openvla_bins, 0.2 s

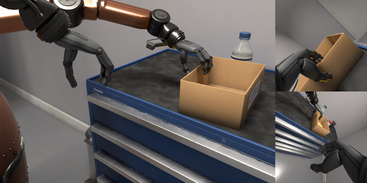R -102 -23 550, 2 91 42, 95 -15 28, 45, tips 13 10 104, 17 68 105, 4 68 105, -10 69 102. L 188 -61 843, 29 94 16, -68 9 73, 50, tips 12 -7 105, 17 -71 105, 3 -70 105, -11 -71 102. Camera 1293, -2 -90 -43

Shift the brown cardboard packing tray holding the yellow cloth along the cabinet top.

128 128 128 128 128 128 143 128 128 128 128 128 128 128 128 128 128 128 128 126 112 122 128 128 128 158 128 128 128 128 128 128 128 128 128 128 128 128
